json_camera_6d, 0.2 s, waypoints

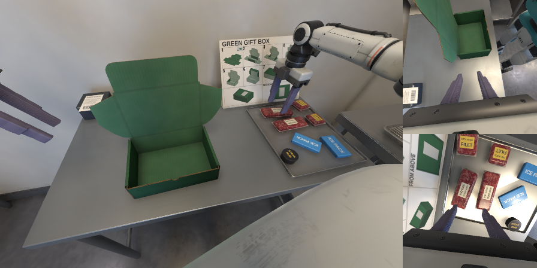R 317 -123 658, -1 69 72, 32 69 -65, 74. L -363 -13 373, 42 53 74, 26 71 -66, 44. Base. Head -27 47. Camera 492, 0 -68 -73
{"right": {"position": [0.317, -0.123, 0.658], "rotation": [0.947, -0.228, 0.224, 0.320, 0.687, -0.652], "gripper": 0.074}, "left": {"position": [-0.363, -0.013, 0.373], "rotation": [0.872, -0.464, -0.158, 0.257, 0.707, -0.659], "gripper": 0.044}, "base": [0.000, 0.000, 0.000], "head": [-0.472, 0.821]}

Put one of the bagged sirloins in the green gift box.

{"right": {"position": [0.344, -0.140, 0.686], "rotation": [0.989, -0.112, 0.101, 0.151, 0.722, -0.675], "gripper": 0.074}, "left": {"position": [-0.364, -0.012, 0.374], "rotation": [0.874, -0.461, -0.152, 0.259, 0.709, -0.656], "gripper": 0.044}, "base": [0.000, 0.000, 0.000], "head": [-0.472, 0.821]}
